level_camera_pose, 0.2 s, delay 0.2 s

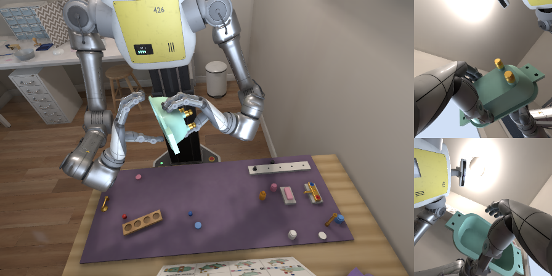R -178 393 471, 90 -8 43, -15 -98 13, 104, tips 7 -23 126, 25 126 127, 7 126 127, -11 127 123. L -113 380 438, -91 8 -40, 14 98 -13, 82, tips 10 0 134, 25 -98 135, 6 -99 136, -11 -99 132. Base. Camera 780, -4 72 69, 100 5 0
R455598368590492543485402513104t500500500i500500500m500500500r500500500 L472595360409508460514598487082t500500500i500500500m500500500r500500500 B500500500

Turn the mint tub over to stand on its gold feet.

R461598370590492543485402513104t500500499m500499500 L472595360409508460514598487067t499477500i499513501m500505500r500502500
